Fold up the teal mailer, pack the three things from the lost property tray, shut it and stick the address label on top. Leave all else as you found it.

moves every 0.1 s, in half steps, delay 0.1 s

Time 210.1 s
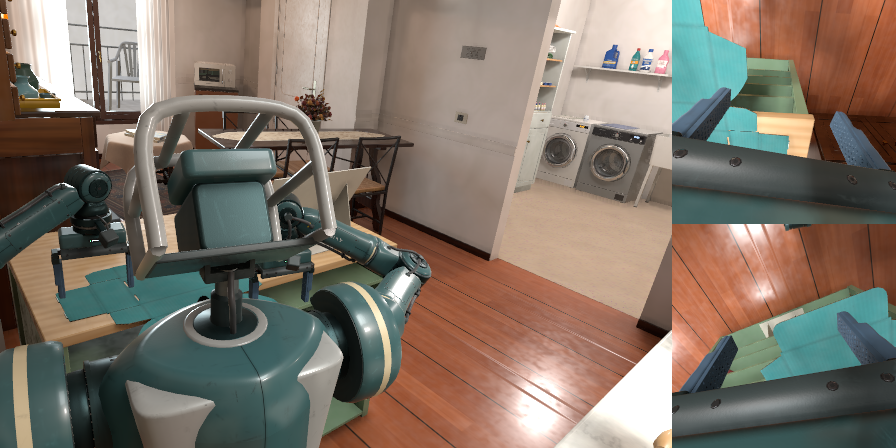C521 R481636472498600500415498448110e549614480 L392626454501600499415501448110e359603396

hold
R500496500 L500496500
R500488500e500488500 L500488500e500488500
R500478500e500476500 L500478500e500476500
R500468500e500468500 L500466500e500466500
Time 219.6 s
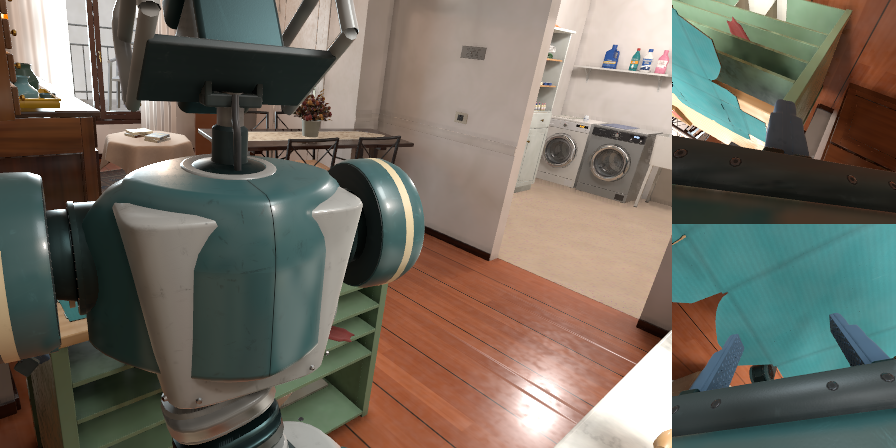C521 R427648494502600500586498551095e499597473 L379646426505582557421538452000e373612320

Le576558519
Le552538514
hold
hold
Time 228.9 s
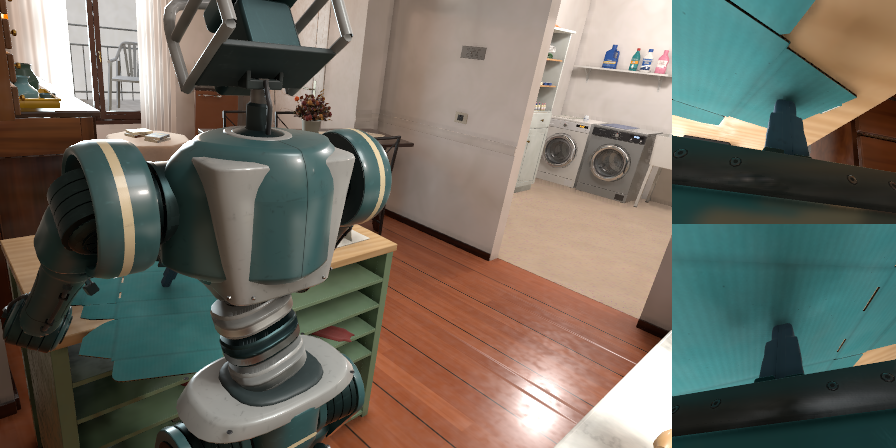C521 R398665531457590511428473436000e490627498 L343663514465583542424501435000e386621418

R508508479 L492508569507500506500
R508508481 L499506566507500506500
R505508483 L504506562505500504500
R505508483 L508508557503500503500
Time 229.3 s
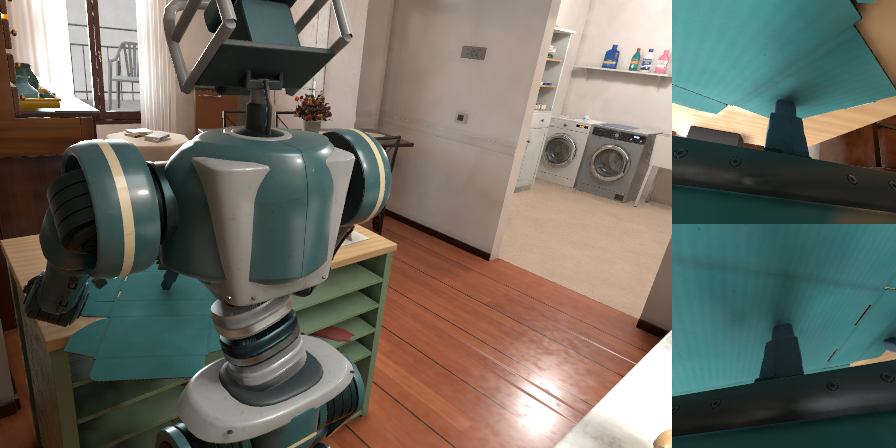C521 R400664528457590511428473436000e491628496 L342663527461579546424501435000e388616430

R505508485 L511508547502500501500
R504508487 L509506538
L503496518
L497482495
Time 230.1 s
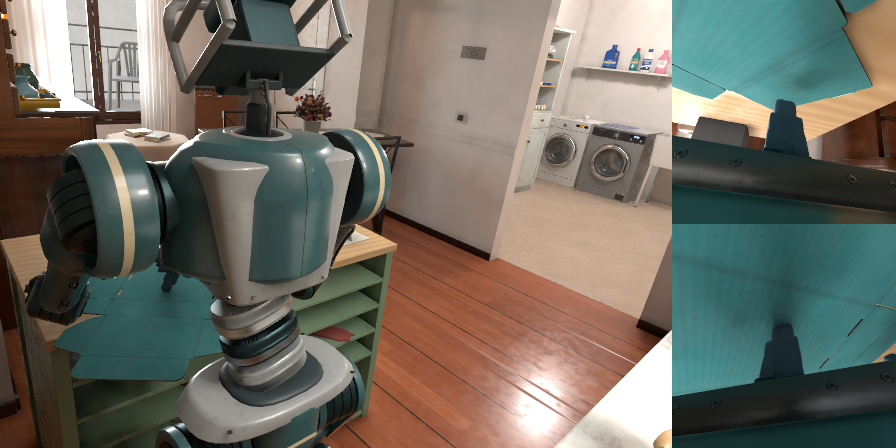C521 R401665525457590510428473436000e493629495 L344657525461579547424501435000e388616430

L579486369483500487500
L611496360479500481500
L624502364477500480500
L637506378477500480500
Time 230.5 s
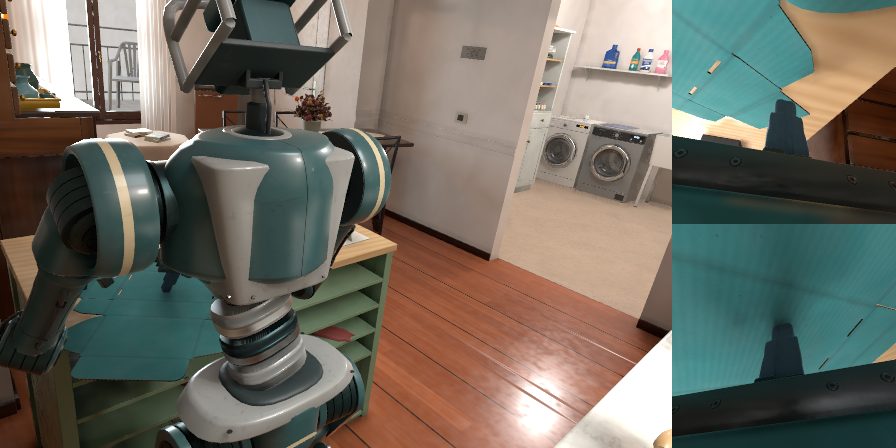C521 R401665525457590510428473436000e493629495 L361654498469587538424501435000e388625409

L650506395477500480500
L665504409477498480500e558526467
L672500422477498480500
L655498434480500484500
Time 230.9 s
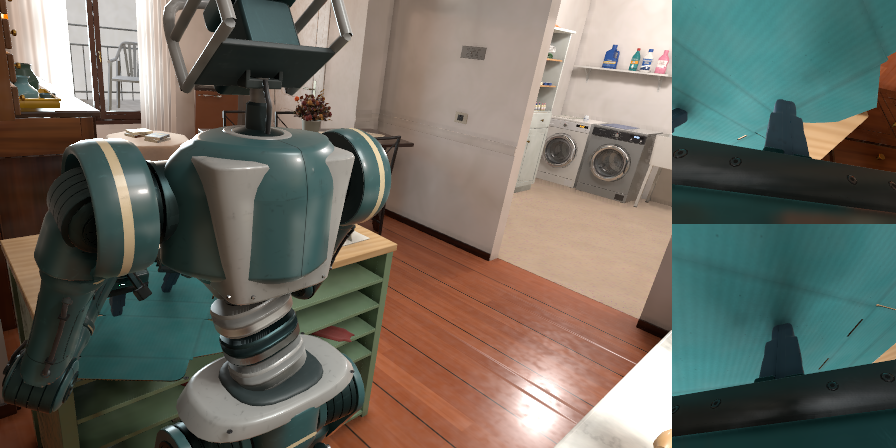C521 R401665525457590510428473436000e493629495 L393654477481595523425501434000e398632396

L627500444483500487500
L580500463488500490500
L536500484
hold
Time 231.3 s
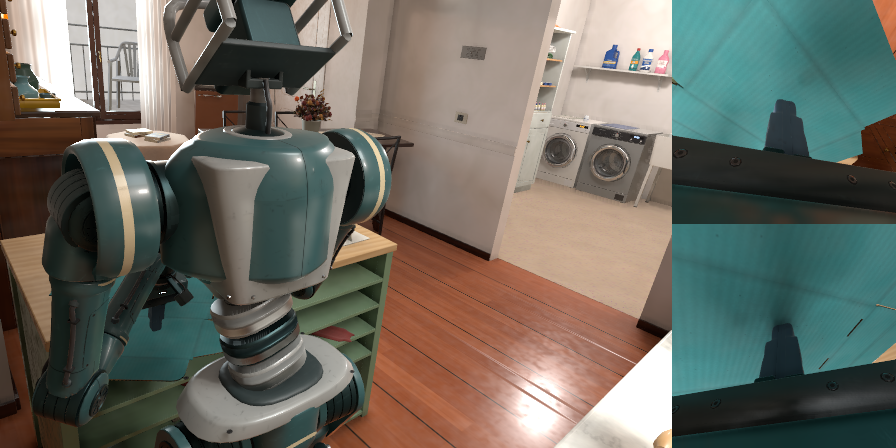C521 R401665525457590510428473436000e493629495 L415654468489598514425501434000e410635394

hold
hold
Le472496504
L499500502e439486507
Le421478512
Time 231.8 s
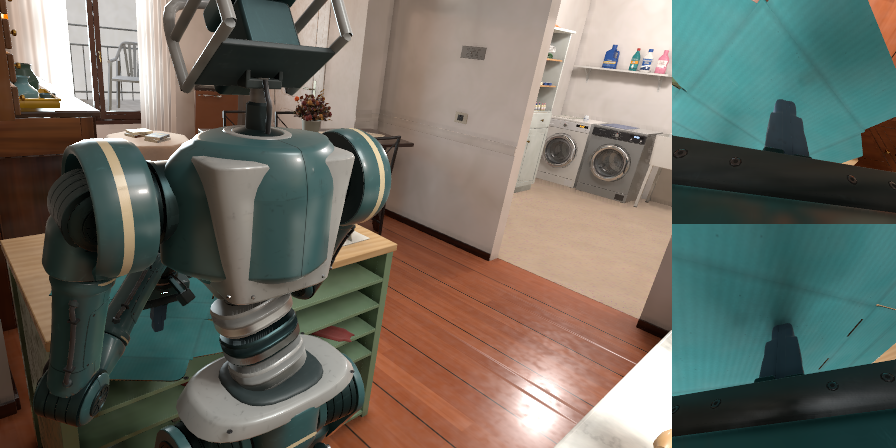C521 R401665525457590510428473436000e493629495 L415654468489599513424501434000e409635395

Le421472514
Le422468516
Le425462519
Le429460521
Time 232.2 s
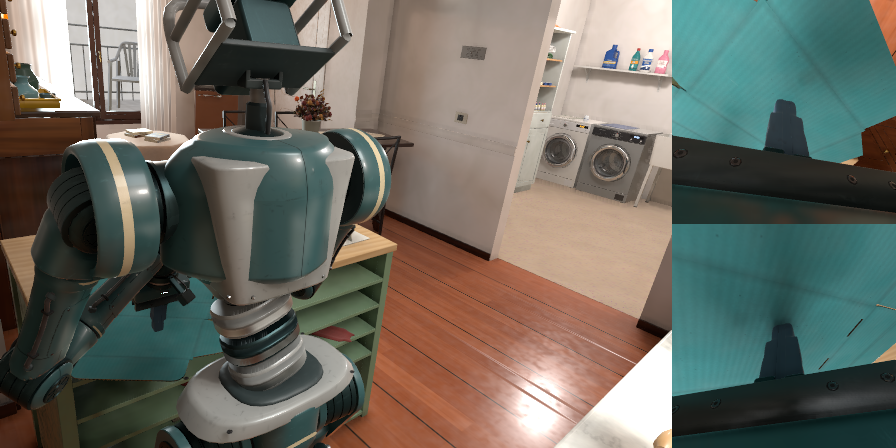C521 R401665525457590510428473436000e493629495 L415654468489598513425500434000e393629398

Le452470515
hold
L500500500
hold
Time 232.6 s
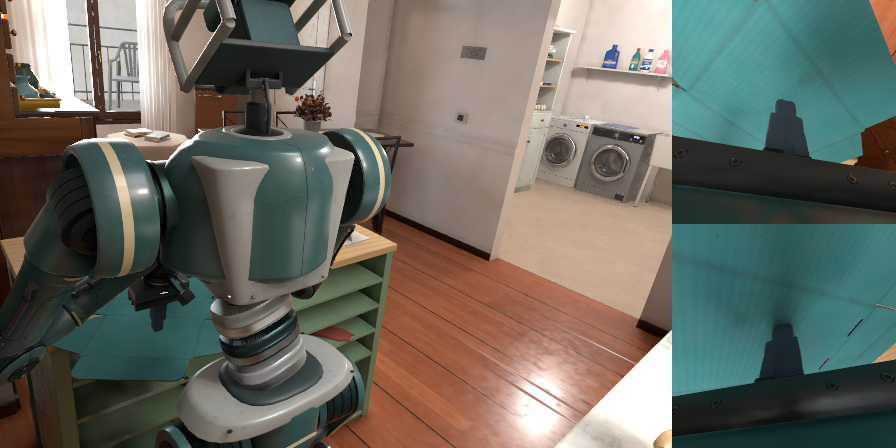C521 R401665525457590510428473436000e493629495 L415654468489598513425501434000e383623401

hold
hold
R499504496e511494526
Re520484552
Re523476563
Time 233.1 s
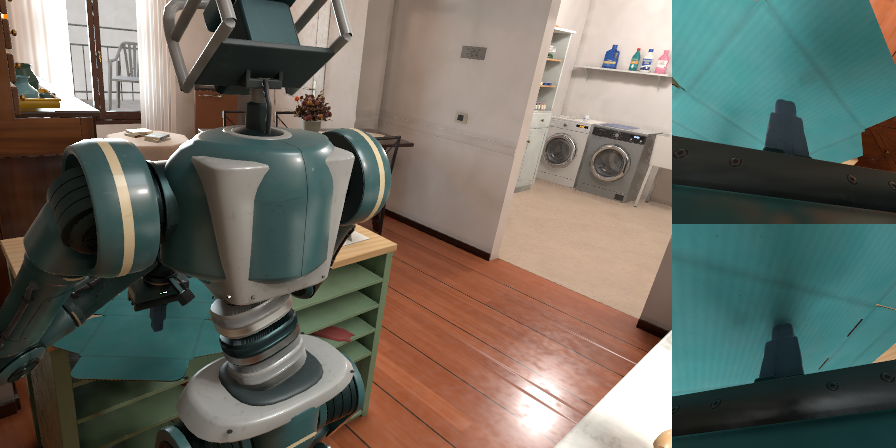C521 R400665525457590510428473436000e493629496 L415654468489599513425501434000e383624401

Re520472560
Re516468559
Re512464558
Re510464551
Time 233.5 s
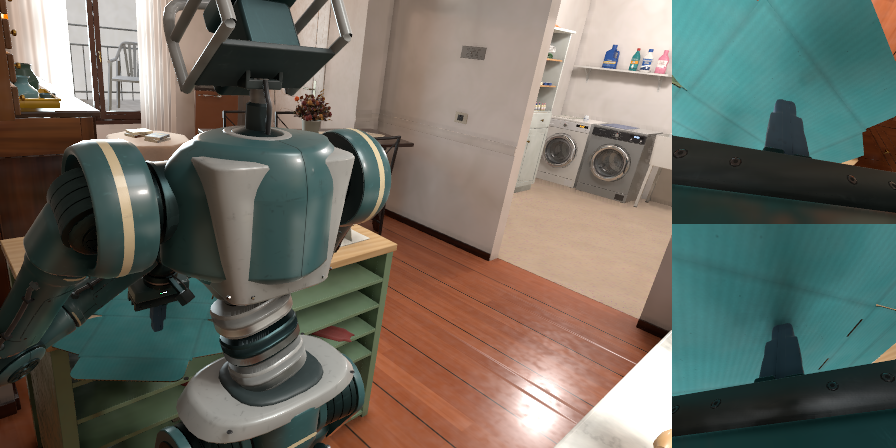C521 R400665525457590510428473436000e497623509 L415654468489599513425501434000e383624401

R502506501
hold
hold
R502504501497500503500 L521500519505500497500
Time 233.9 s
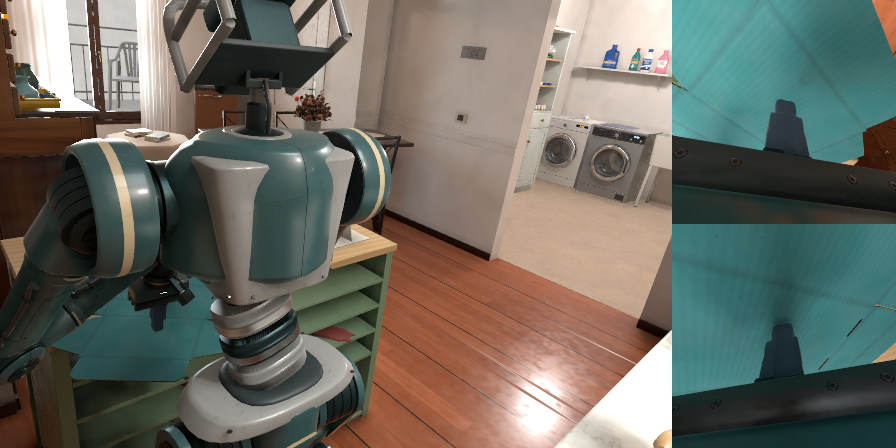C521 R400665525457590510428472436000e498619515 L415654468489599513424501434000e383624401

R501502502494500507500 L546500541512498495500
R502502501490500512500 L569498562517498493500
R502502501488500513500 L583498573519498491500
R502502501488500511500 L592498578522500490500e554512558
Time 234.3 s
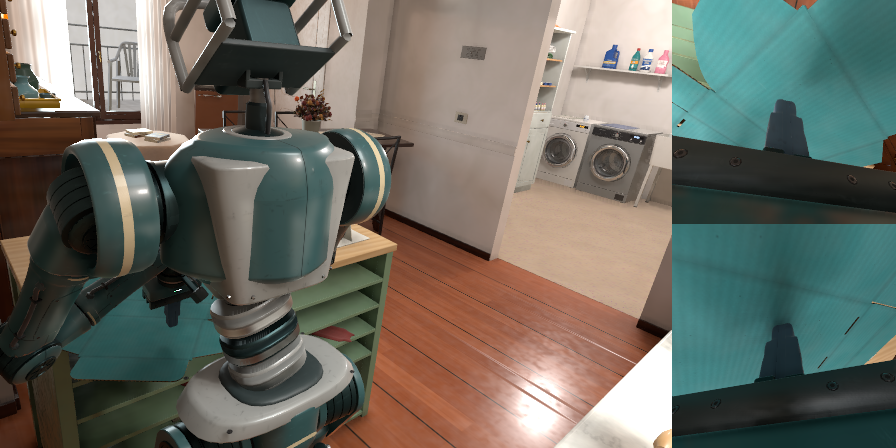C521 R400665525452588507429466438000e500619515 L423654475492598520425508434000e388626406

R501500502491500508500 L590502577522500490500e551510553
R501500502496500505500 L576526567517500493500e546508535
L557550553512500493500
L533556529507500496500
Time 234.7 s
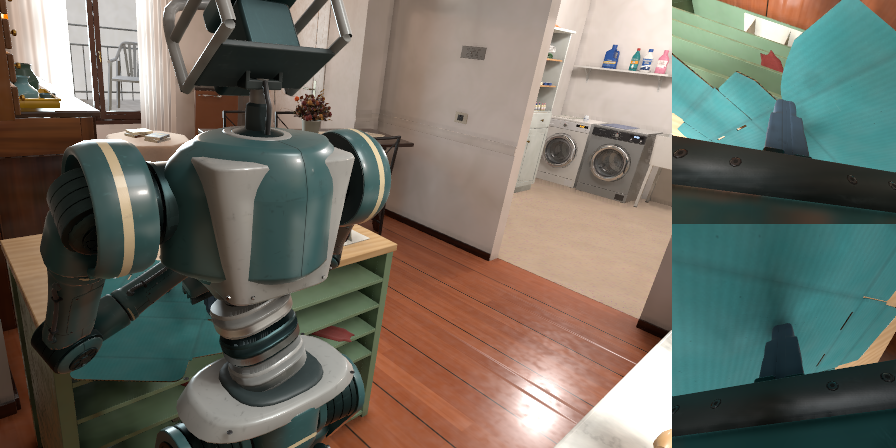C521 R401664525447585501432458440000e504620515 L441656490498594533426521436000e399628417

L512548510505500497500
L501534498
L495522494500500500500
R499502502 L484510483499500502500
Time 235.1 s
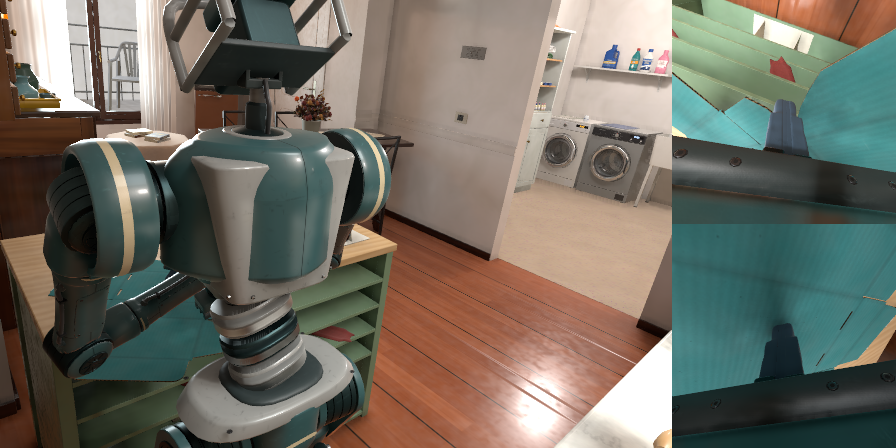C521 R401664525446584501432458440000e504620515 L446666494500593537427525436000e403630415

R498502501 L471504471497500503500
R498502501 L465502464495500503500
R498502501 L464500468494500505500
R497502503 L459500469494500507500e469494478
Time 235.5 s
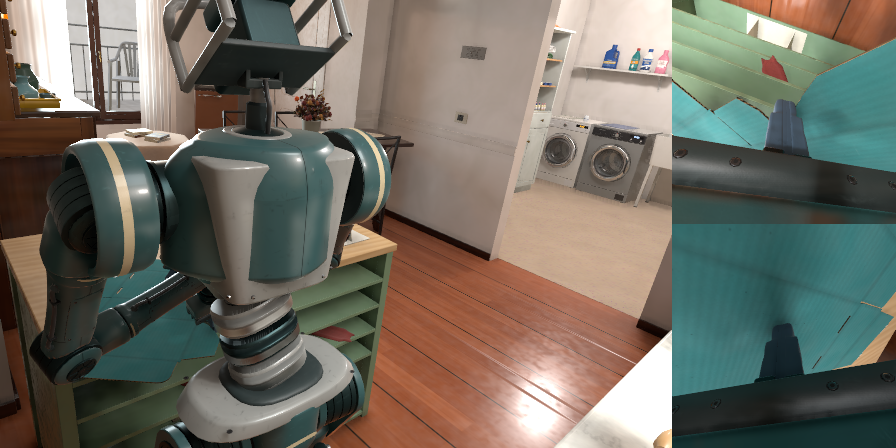C521 R400664525446584501432458440000e503620515 L441667489498594535427523436000e399630411

R497502503 L455500468496500507500e467492478
R497502503 L451502469496500507500e466490473
R497502503 L447502469495500509500e466488473
R496502505 L440502472495498511500
